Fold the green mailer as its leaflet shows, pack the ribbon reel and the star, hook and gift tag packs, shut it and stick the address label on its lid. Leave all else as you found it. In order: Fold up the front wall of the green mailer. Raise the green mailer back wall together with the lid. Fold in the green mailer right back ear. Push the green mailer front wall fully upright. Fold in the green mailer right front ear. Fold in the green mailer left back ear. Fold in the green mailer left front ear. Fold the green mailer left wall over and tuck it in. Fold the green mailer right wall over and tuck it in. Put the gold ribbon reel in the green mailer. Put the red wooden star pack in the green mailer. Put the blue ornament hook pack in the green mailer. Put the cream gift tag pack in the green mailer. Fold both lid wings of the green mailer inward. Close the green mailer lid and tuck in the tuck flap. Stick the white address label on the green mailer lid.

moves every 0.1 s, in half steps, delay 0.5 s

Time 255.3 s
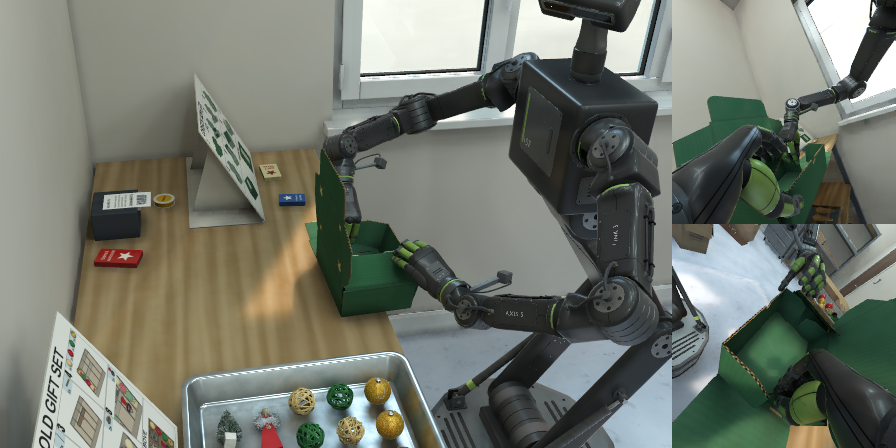C530 R514731633487599497526501403000t516539623i521551625m503549624r488547620l473550608e560681713 L552718590474559577552576460063t515492625i521414626m504414625r487414622l473412609e623676497

L498500501
hold
Lm500501501
hold
hold
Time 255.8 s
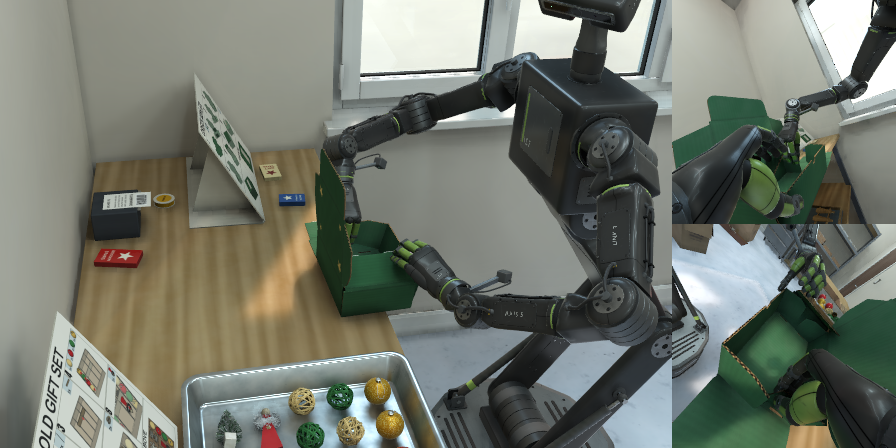C530 R514731633487599497526501403000t516539623i521551625m504550625r488547620l473550608e560681713 L552718590474558577552576460063t515492625i521414626m504414625r487414622l473412609e623676497

L499500503
L497500504m499500500
L496500504
L495498507
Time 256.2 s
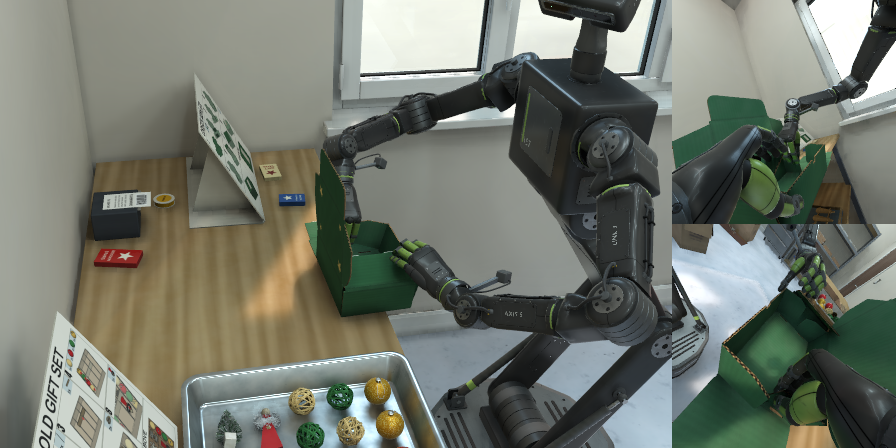C530 R514731633487599497526501403000t516539623i521551625m504550625r488547620l473550608e560681713 L552718590474558577552576460063t515492625i521414626m504415625r487414622l473412609e623676497

L493498508501500502500
L491498504501498502500
L490500503
L489500501500498500500t500499500
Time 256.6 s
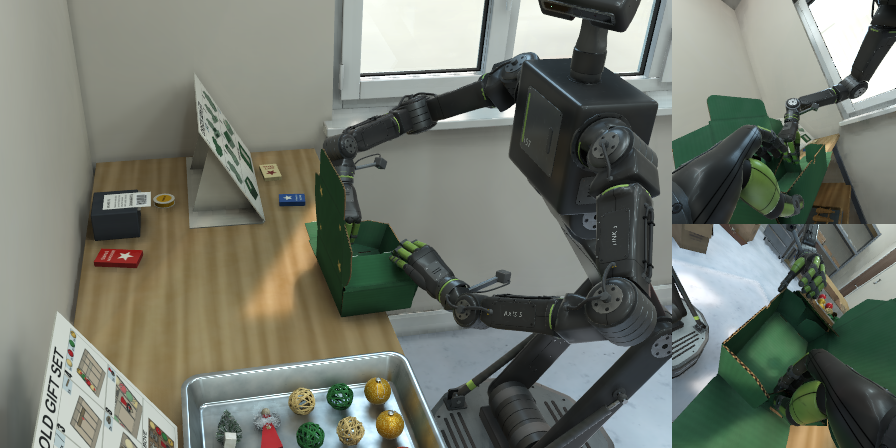C530 R514731633487599497526501403000t516539623i521551625m504550625r488547620l473550608e560681713 L552718591474558577552576460063t515492625i521414626m504415625r487414622l473412609e623676497

L491500500498496501500m500499501
L491498500496494500500
L491498500496494500500
L493498499m500501500
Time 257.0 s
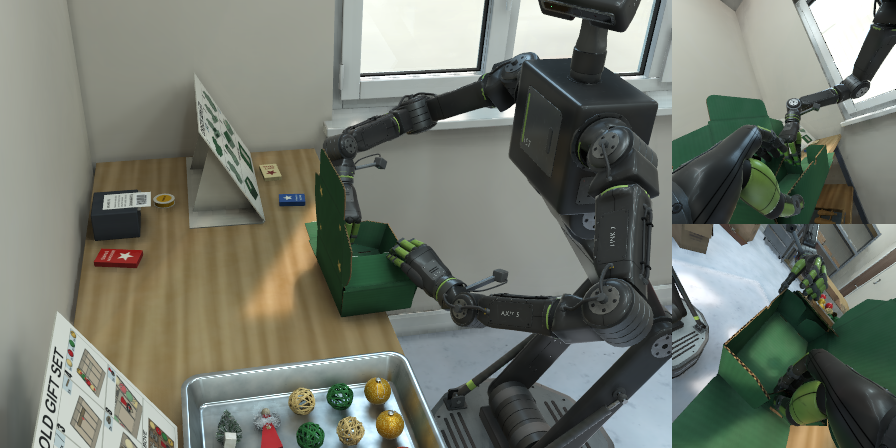C530 R514731633487599497526501403000t516539623i521551625m504550625r488547620l473550608e560681713 L550718592473558577552576461063t515493625i521414626m504415625r487414622l473412609e622677498

L496500500498498501500t499497500i500501500r500505500l500505500
Lt500492500i500503500m500503499
hold
hold
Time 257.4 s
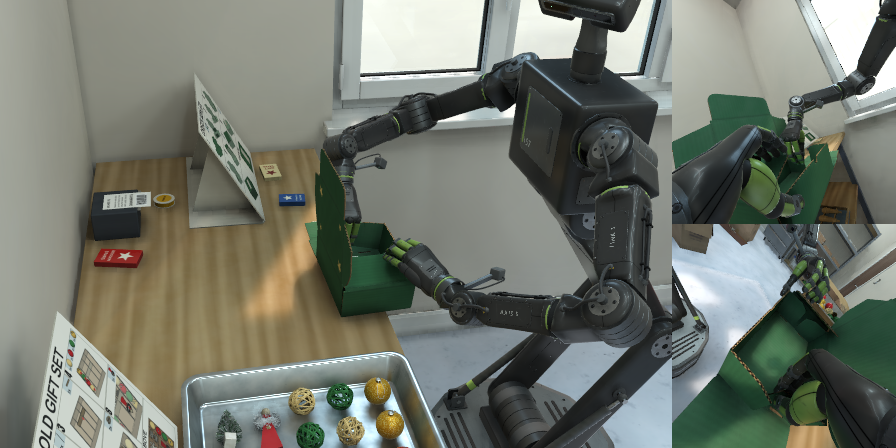C530 R514731633487599497526501403000t516539623i521551625m504550625r488547620l473550608e560681713 L548718591470559575553576461064t516492625i521414626m504413626r487414622l473412609e622678499

Lt499497500
Lt499500500m500501500
L498498501499500498500t499502500i500499500m501500500
L499500503496498497500t499503500i500498500
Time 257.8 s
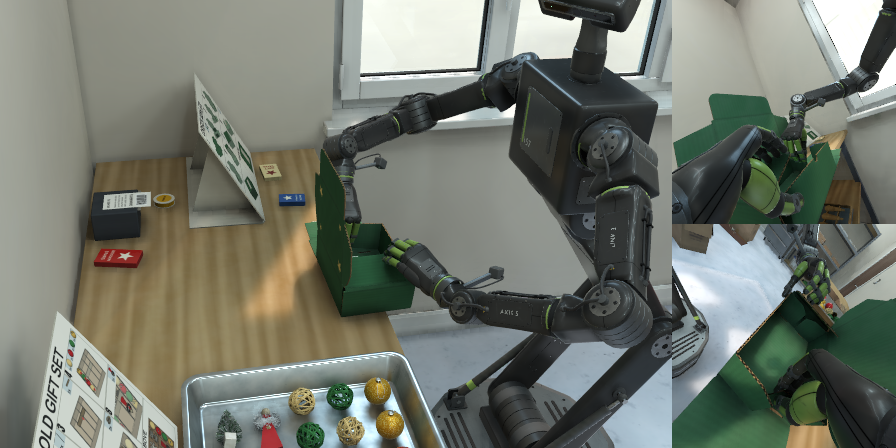C530 R514731633487599497526501403000t516539623i521551625m504550625r488547620l473550608e560681713 L547718591469560574553575461059t516489625i521416626m504414626r487418622l473417610e622678499

L499500503492496497500t499502500i500499500r500496500l500497500
L499500503488492495500l500495500
L497498504486492494500t499499500i500502500m499503500r501500500l500505500
L497500504484492495500r501500500
L496500502484492495500t499501500i500499500m499500500r500499500l500498499
